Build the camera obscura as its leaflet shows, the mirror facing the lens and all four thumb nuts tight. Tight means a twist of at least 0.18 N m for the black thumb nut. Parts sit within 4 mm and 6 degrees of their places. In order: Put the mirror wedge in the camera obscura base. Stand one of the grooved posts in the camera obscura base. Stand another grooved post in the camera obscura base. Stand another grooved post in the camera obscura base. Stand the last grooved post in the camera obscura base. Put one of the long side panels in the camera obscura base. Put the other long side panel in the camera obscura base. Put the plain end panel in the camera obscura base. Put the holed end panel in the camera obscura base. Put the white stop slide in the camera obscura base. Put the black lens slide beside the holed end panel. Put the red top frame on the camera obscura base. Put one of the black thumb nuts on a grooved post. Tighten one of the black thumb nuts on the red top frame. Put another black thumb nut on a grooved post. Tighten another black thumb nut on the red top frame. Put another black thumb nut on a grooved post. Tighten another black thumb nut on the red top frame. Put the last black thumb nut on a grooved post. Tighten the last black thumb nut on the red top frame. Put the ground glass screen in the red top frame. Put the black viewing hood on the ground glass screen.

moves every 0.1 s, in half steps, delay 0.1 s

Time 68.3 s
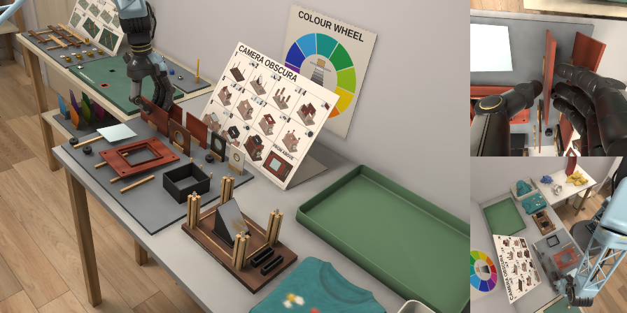C536 R454670538517599497570490571018t500479676i530519678m500520678r470519678e437524455

Rt500503500i500497500m500497500r500496500
Rt500505500i500495500m500496500r500495500
Rm500496500r500495500
Rt500505500i500495500m500496500r500494500
Rt500505500i500495500m500496500r500495500
Ri500495500m500496500r500494500
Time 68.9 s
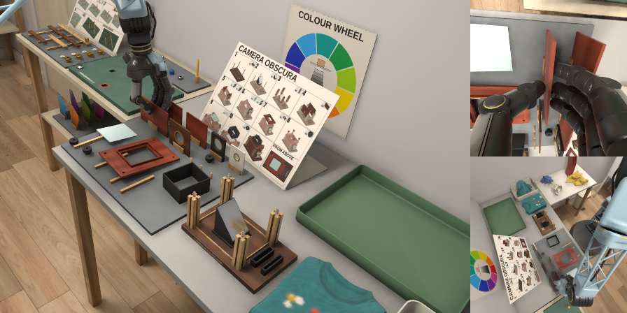C536 R454670538517599497570490571007t500485676i530513678m500514678r470512678e437523454

Rt500505500i500495500m500496500r500495500
Rt500499500i500495500m500496500r500499499
Rt500499500i500500499m500496500r500500499
Rt500502499i500499499m500501500r500498499
Rt500513495i500494498m500496498r500492498
